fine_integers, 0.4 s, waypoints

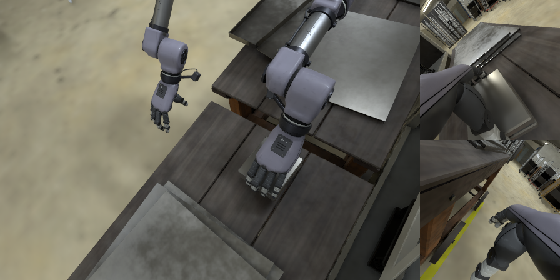R 597 -107 647, 0 0 -100, 100 0 0, 96, tips 15 -12 123, 26 105 124, 5 106 125, -16 106 122, -40 102 103. L 620 278 764, 1 1 -100, -100 8 -1, 96, tips 16 17 120, 27 -114 119, 5 -114 119, -17 -113 118, -41 -107 99. Base. Camera 829 388 1390, -26 -40 -88, -59 79 -18
59686,-10703,64724,-22215,-22213,3,9600,1501,-1204,12307,2592,10542,12444,500,10633,12532,-1610,10618,12174,-3972,10202,10319,62006,27828,76380,-21227,22986,-55,9600,1560,1693,11987,2689,-11391,11863,500,-11352,11928,-1681,-11326,11841,-4078,-10671,9948,0,0,0

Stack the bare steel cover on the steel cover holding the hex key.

59720,-10729,64728,-22217,-22214,2,9600,1499,-1201,12307,2591,10539,12445,500,10631,12533,-1610,10615,12175,-3972,10200,10320,61885,27790,76651,-21208,23018,-67,9600,1460,-907,12487,2686,-9857,12369,500,-10700,12080,-1782,-10534,12097,-4112,-10730,9907,1,2,-1
